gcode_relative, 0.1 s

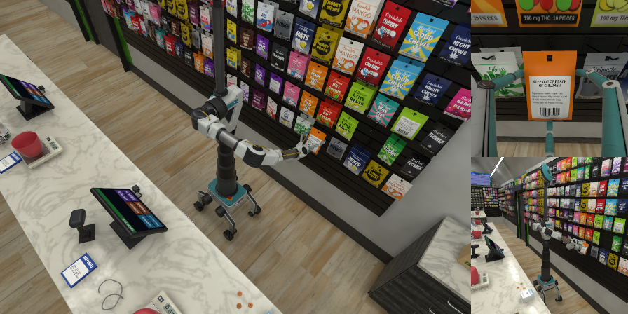R 459 389 38, -2 95 -31, 87 -14 -48, 140, tips 0 -68 202, 61 34 202, -80 47 201. Base. Camera 983 -903 1470, -44 45 -78, 71 71 1

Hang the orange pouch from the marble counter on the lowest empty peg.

G91 G1 X0.0 Y7.4 Z-2.2 A1.9 B0.1 C0.0 S125.8
